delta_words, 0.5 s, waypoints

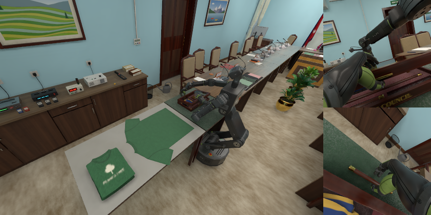R 370 1117 1724, 12 99 -13, -67 17 72, 30, tips 15 24 124, 24 69 126, 6 69 125, -10 40 66, -22 39 59. L 573 1040 1548, 0 65 76, 51 66 -56, 58, tips 15 -10 124, 21 -83 125, 4 -84 125, -12 -84 122, -28 -86 109. Base. Camera 1147, 2 62 79, 100 -4 0

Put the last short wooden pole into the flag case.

R left 3 down 13 away 4 tipaway 5 tipleft 4 open 1t500500500m500500500r499500499l500500500 L left 1 tipaway 0 close 3t500497500i500500500m500500500r500500500 B500500500
